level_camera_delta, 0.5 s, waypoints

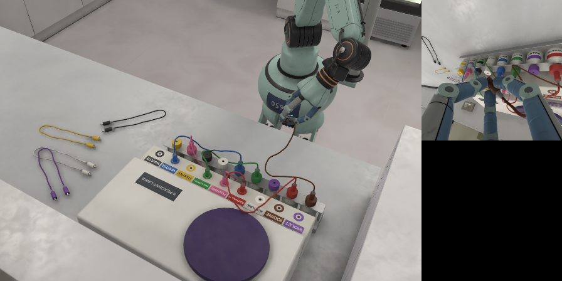R 230 786 898, -56 82 -5, 15 4 -99, 12, tips 0 -16 147, 12 4 147, -12 4 147. Base. Camera 1027, 1 70 71, 100 -1 0

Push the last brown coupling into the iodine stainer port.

R510457399441534492488t500500500i489499495m511499496 B500500500
